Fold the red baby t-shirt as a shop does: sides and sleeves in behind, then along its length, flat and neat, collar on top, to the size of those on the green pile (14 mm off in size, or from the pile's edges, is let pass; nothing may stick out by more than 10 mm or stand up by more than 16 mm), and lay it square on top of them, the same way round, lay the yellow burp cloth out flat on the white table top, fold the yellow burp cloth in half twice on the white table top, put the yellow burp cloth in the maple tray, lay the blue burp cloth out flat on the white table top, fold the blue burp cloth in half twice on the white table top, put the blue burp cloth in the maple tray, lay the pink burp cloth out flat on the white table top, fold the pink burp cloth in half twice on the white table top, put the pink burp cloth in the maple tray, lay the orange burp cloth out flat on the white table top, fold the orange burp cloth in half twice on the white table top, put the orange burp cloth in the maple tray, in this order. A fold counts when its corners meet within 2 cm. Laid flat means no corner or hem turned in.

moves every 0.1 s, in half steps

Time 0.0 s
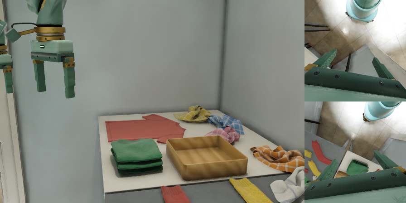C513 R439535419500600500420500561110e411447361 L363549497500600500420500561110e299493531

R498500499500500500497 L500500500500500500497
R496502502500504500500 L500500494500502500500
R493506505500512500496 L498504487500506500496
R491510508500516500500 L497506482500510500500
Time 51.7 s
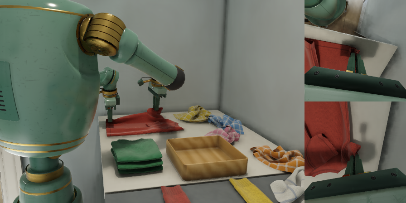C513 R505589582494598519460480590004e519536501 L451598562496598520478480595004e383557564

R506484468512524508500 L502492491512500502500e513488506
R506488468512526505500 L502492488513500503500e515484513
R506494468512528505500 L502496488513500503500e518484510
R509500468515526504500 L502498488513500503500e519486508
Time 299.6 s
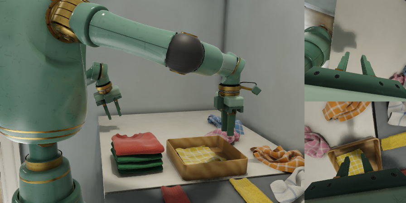C513 R564577465504600501514500401034e517508409 L459588546527595516593470522036e383563563

R550498466500528484500
R552500463499530483500
R553502459497530485500
R553506459497526485500
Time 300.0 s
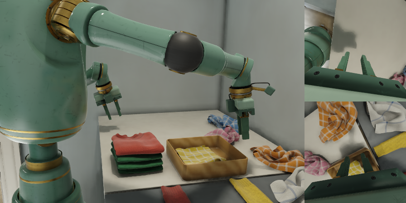C513 R574577458514599498494499400034e517508407 L459588546527595516593470522036e383563563

R553510459497526485500
R549512460499524486500
R548514462499522486505
R544514467499520489500
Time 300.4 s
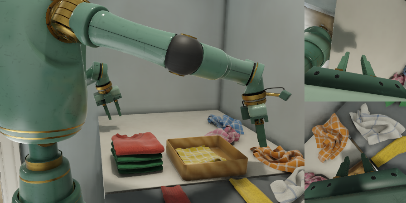C513 R587580447524597493473499404040e517509409 L459588546527595516593470522036e383563563

R535514474498516490497
R517508486
R504502495500502497500
hold
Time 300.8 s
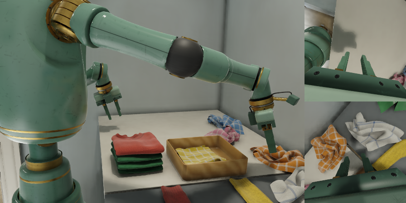C513 R591582444528596490466500406037e517511411 L459588546527595516593470522036e383563563

R500498500
hold
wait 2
B500500504
B501500515
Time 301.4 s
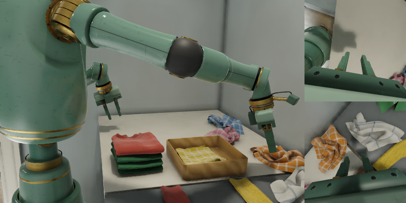C513 R592582445528595490466500406037e518511411 L459588546527595517593470522036e382563563

B502501529
B502501543
B502501555
B503501564
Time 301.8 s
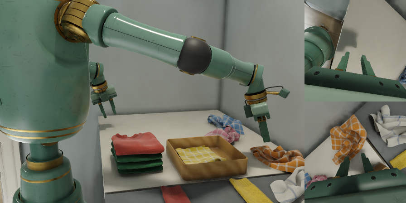C513 R595582470529595494478500402037e526511427 L451588553524595520589470534036e373563561

B503501568
B503502569
B503502565
B503501559
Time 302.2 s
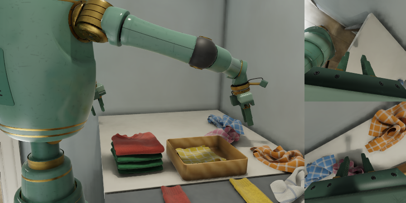C513 R594582511530595500499500400037e536511456 L436588563520595524580470551036e358563554

B502501548
B502500535
B501500520
hold
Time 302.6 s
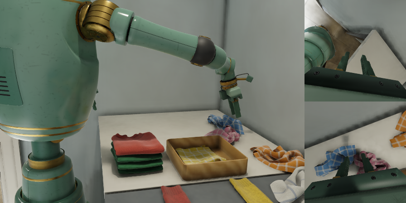C513 R590582533530595503510500400037e538511471 L427588567517595526574470560036e351563549

hold
hold
hold
hold
hold
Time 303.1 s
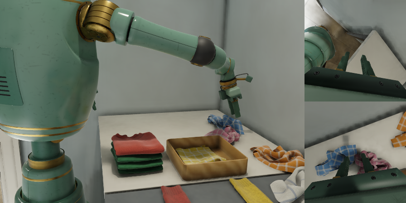C513 R590582533530595503510500401037e538511471 L427588567517595526574470560036e351563549

R504516501
R513534503
R516546506
R518552507500500500503
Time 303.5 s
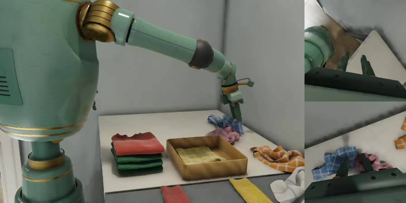C513 R593588534529596503510500400037e537514476 L427588567517595527574470560036e351563549

R516550506
R513540506
R509522505
hold
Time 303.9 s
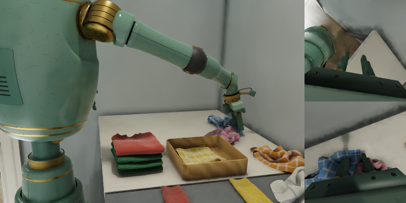C513 R596597535529596503510500400040e534519484 L427588567517595526574470560036e351563549

hold
hold
R498500499
hold
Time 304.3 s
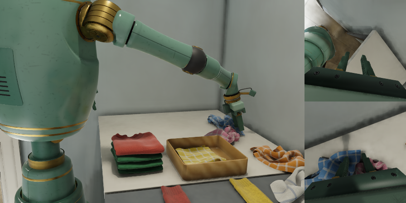C513 R596597535529596503510500400040e534519484 L427588567517595526574470560036e351563549

hold
hold
R500504500
R501514498
R501520498
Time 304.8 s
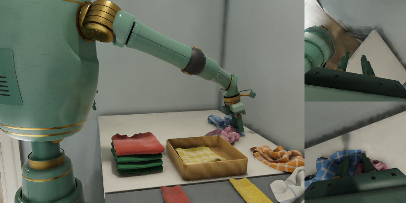C513 R596599535529596503510500400040e533520484 L427588567517595527574470560036e351563549

R503522500
R503518500
hold
R501504498
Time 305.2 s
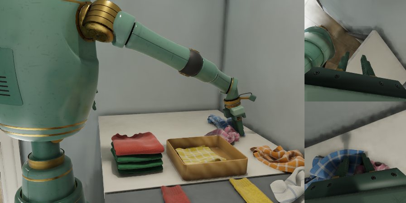C513 R596602535529596503510500400039e532521488 L427588567517595526574470560036e351563549

R501504498
hold
hold
R500502500500500500495
R499504502
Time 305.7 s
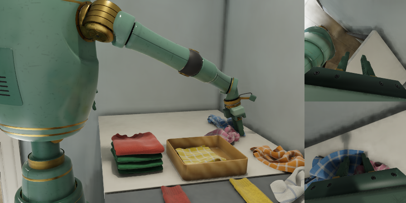C513 R596602535529596503510500400035e531521488 L427588567517595527574470560036e351563549

R499504504500500500492
R498502506
R498504506500500500496
R499504504
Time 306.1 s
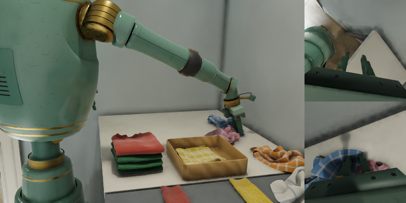C513 R596602536530595503510500400026e531522489 L427588567517595527574470560036e351563549

R499504504500500500496
R499502507
R499502507502500501495
R498504506
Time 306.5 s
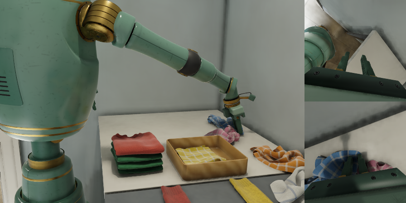C513 R596602537529596503510500400017e531522491 L427588567517595527574470560036e351563549

R498504506500500500496
R498502506
R499502504500498500497
R499504504
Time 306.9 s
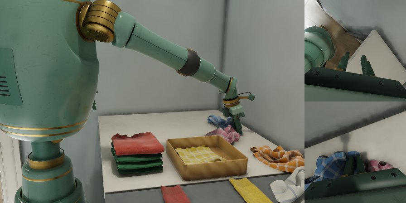C513 R596602538529596503510500401010e530522492 L427588567517595527574470560036e351563549

R499504504500500500497
R498504506
R499504504500500500495
hold
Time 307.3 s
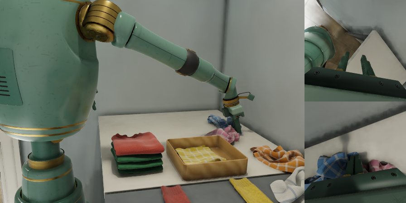C513 R596602539529596503510500401002e530522494 L427588567517595527574470560036e351563549

hold
hold
R497502500
hold
hold
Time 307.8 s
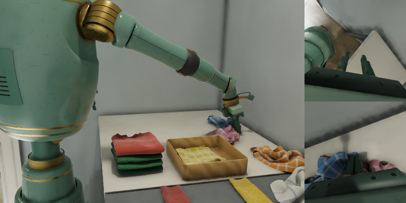C513 R596602539530595503510500401002e530522493 L427588567517595527574470560036e351563549

R500502500
hold
hold
R496488502500504500500
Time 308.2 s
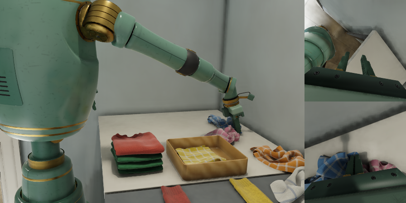C513 R596602539529596503510500400002e530522494 L427588567517595527574470560036e351563549

R492472506500506503500
R487460510500508503500
R483454514500510503500
R479452516499512504500
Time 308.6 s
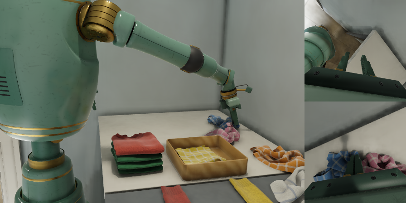C513 R593593542528596501503501400002e533519489 L427588567517595526574470560036e351563549

R477452518499516507500
R475456518499518507500
R470458517500520506500
R471462515500522506500
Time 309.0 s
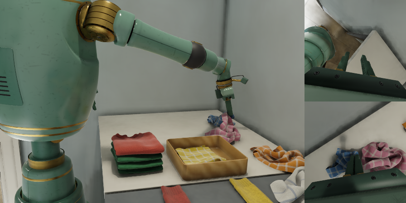C513 R587584546524597498489501401002e534515488 L427588567517595526574470560036e351563549

R473466514500520506500
R474474512500516506500
R479482509500512506500
R488490505500508503500
